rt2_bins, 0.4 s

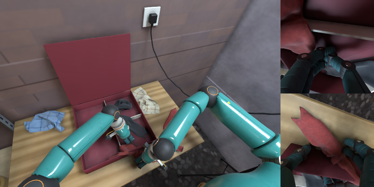R 378 120 763, 26 6 -96, -36 93 -4, 70, tips 0 -44 146, 12 43 147, -12 43 147. L 473 153 761, -21 -30 -93, 98 -2 -22, 0, tips 0 -10 139, 12 8 141, -12 9 142. Base. Camera 224 278 1447, 56 -34 -75, -43 -90 8

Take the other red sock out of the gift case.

0 129 127 128 128 128 128 164 128 133 127 128 123 127 128 124 127 128 128 128 128 128 128 255 128 128 128 128 128 128 128 128 128 128 128 128
